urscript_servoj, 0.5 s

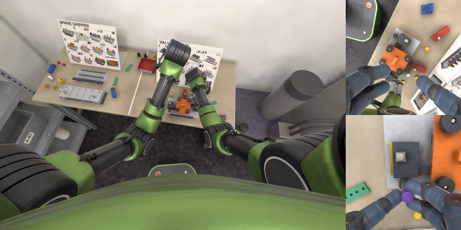R joints -8 18 69 -34 -99 -75, 560 -203 99, -1 7 -100, 16 98 7, 2, tips 0 -9 145, 12 11 147, -12 10 146. L joints -34 24 103 -26 -96 -146, 556 -36 348, -1 0 -100, 98 18 -1, 32, tips 0 25 146, 12 -24 146, -12 -24 147. Torso joints 844. Base. Head -4 67. Camera 95 -5 965, 39 -3 -92, -7 -100 0
servoj([-0.1463, 0.3207, 1.2066, -0.5979, -1.7259, -1.3035]) # right
rq_move(250) # right
set_thumb([0.000, -0.009, 0.145]) # right
set_index([0.012, 0.011, 0.147]) # right
set_middle([-0.012, 0.010, 0.146]) # right
servoj([-0.5880, 0.4221, 1.7919, -0.4612, -1.6672, -2.5521]) # left
rq_move(191) # left
set_thumb([0.000, 0.025, 0.146]) # left
set_index([0.012, -0.024, 0.146]) # left
set_middle([-0.012, -0.024, 0.147]) # left
set_torso([0.844])
set_base([0.000, 0.000, 0.0000])
set_head([-0.0722, 1.1639])

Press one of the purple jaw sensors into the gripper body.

servoj([-0.1462, 0.3278, 1.1796, -0.5951, -1.7115, -1.2936]) # right
rq_move(255) # right
set_thumb([0.000, -0.001, 0.142]) # right
set_index([0.012, 0.001, 0.143]) # right
set_middle([-0.012, 0.004, 0.144]) # right
rq_move(190) # left
set_index([0.012, -0.023, 0.146]) # left
set_base([0.000, 0.000, 0.0001])
